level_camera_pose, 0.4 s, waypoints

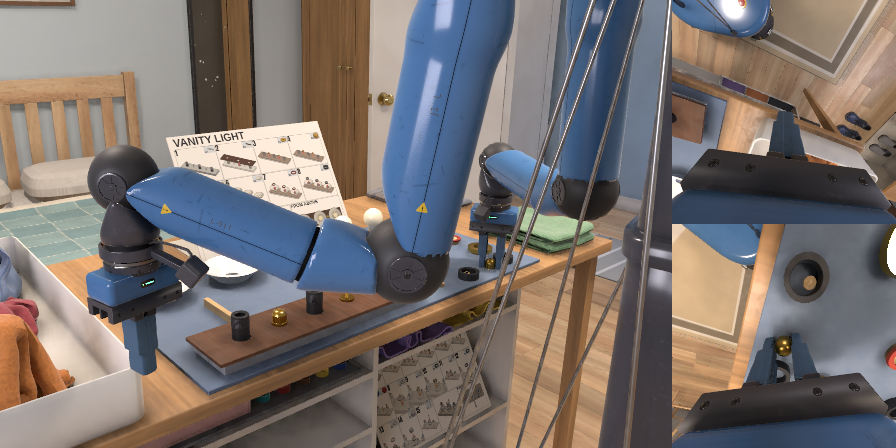R 336 497 1285, 0 100 0, -94 0 35, 24. L -230 390 674, 0 100 0, -61 0 -79, 0. Base. Camera 1319, 0 31 95, 100 0 0
R584624571500600500406500535024 L442597419500600500439500421000 B500500500

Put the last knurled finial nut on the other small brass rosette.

R580617568500600500400500498000
